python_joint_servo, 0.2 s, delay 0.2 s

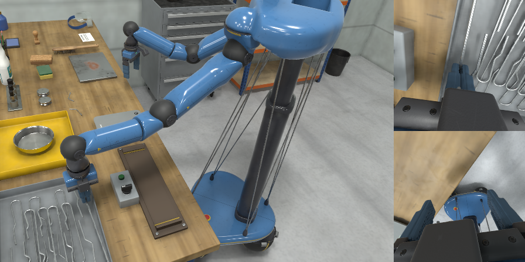R joints -21 48 67 0 -114 21, 637 2 1004, 0 0 -100, 0 -100 0, 94. L joints 60 59 37 0 -99 78, 397 771 968, -3 -4 -100, 67 74 -5, 4. Torso joints 682. Camera -113 1382 1879, 20 -76 -62, -94 -34 11
right.servo_j([-0.373, 0.835, 1.161, 0.000, -1.997, 0.373])
right.gripper.move(0.094)
left.servo_j([1.049, 1.035, 0.648, -0.009, -1.735, 1.361])
left.gripper.move(0.004)
torso.move(0.682)

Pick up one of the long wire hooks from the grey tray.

right.servo_j([-0.373, 0.829, 1.158, 0.000, -1.988, 0.374])
left.servo_j([1.050, 1.034, 0.637, -0.011, -1.724, 1.360])
left.gripper.move(0.000)
torso.move(0.724)
